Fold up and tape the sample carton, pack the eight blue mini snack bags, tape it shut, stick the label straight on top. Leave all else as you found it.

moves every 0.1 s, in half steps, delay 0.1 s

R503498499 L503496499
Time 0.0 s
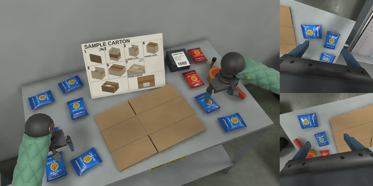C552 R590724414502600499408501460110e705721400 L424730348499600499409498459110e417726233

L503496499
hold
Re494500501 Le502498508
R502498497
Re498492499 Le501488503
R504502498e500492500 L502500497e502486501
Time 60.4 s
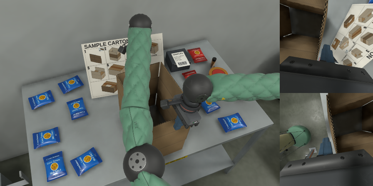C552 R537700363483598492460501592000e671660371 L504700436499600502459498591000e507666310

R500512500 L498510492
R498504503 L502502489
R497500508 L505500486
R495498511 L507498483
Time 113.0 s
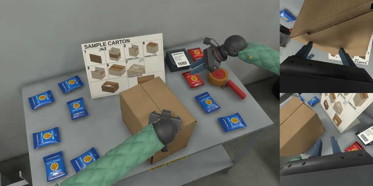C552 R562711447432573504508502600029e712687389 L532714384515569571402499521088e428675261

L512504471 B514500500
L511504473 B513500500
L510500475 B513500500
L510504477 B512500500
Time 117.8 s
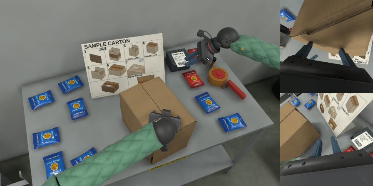C552 R558711458432573504508502600029e708688398 L532714385515569571402500521088e423675268

E341518
E356517
E380514
E411511
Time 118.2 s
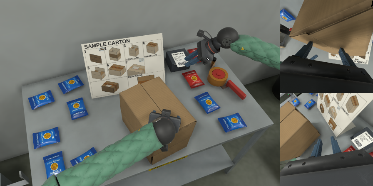C552 R558711458432573504508502600029e708688398 L532714385515569571402500521088e423675268

E444506
hold
hold
hold
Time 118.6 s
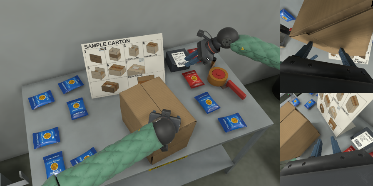C552 R558711458432573504508502600029e708688398 L532714385515569571402500521088e423675268

hold
hold
hold
R511500499500504500504 L501504498
R522504502500510500500 L501508496498500501500
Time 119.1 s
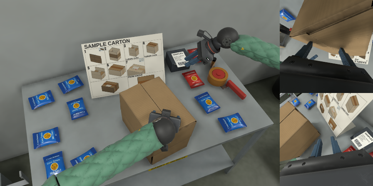C552 R558711458432573504509502600029e708688398 L532714385515569571402500521088e423675268

R538508506501514498500 L501512498
R549510511499520498500 L502512499
R565514513499526498500 L501512498496500501500
R573516515499530498504 L501510498
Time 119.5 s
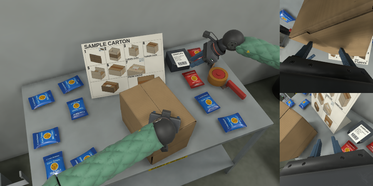C552 R568714460434574513522503597033e717687395 L532715385515570570402499521088e423676268

R578516517499530496500
R578516517499530496500
R577518514499530498500
R578518517499532498505e544494476
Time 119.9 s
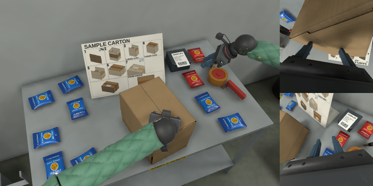C552 R585718464440575526543503590037e729686389 L532715385515570570402500521088e423676268

R579518515499532496500
R583522516499532496503
R580530511499530496500
R580536509499530496500
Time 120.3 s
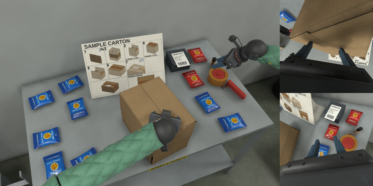C552 R602723467449577538562502578045e739685383 L532715385515570570402500521087e423676268

R579544507499528496500
R579552507499526498504
R569556504501520498500e527508478
R564562502501518498500
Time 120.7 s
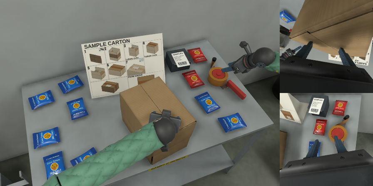C552 R618734469458578546575502566049e748686376 L532715385515570570402500521087e423676268

R560564501501516498500
R560564500499516498500
R554556500499514498500
R543544501501512498505
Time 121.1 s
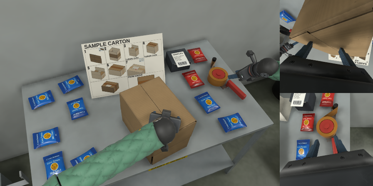C552 R630747469464579550582501557049e753689371 L532715385515570570402500521088e423676268

R533536501501508498500
R523524498500506500497
R513510499
R504500499
